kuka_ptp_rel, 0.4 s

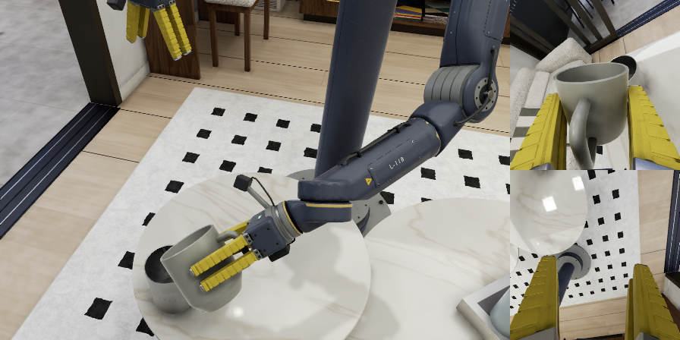R joints 71 35 -84 104 109 -108 91, 558 -161 904, 0 0 -100, 20 -98 0, 110. L joints 26 22 -23 63 77 -36 105, 758 250 714, 73 -45 -52, -68 -52 -52, 98. Camera 974 606 1325, -50 -53 -68, -74 68 1

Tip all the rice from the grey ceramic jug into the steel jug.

R: GRIP(110.2)
L: PTP_REL {A1 2.76, A2 -1.81, A3 -1.40, A4 -3.12, A5 -7.84, A6 0.11, A7 2.25}
L: GRIP(89.1)
